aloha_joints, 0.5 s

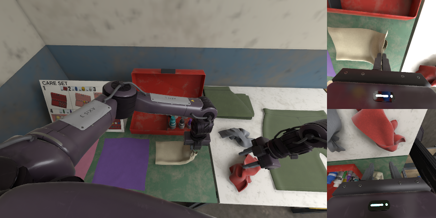R joints 85 61 -114 96 -54 18 20, 432 -251 133, -11 41 -91, -97 -26 0, 44. L joints 70 4 -100 70 -73 -15 -9, 449 -33 79, 0 0 -100, 26 -97 0, 3. Torso joints 854. Base. Head 17 52. Camera 129 19 758, 59 18 -79, 30 -96 0
[1.223, 0.070, -1.738, 1.225, -1.268, -0.263, -0.165, 0.03, 1.481, 1.068, -1.982, 1.670, -0.939, 0.320, 0.343, 0.40, 0.854, 0.000, 0.000, 0.000, 0.300, 0.902]

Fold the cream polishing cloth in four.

[1.252, 0.139, -1.738, 1.330, -1.285, -0.258, -0.130, 0.02, 1.480, 1.067, -1.982, 1.670, -0.938, 0.319, 0.343, 0.40, 0.854, 0.000, 0.000, 0.000, 0.301, 0.902]
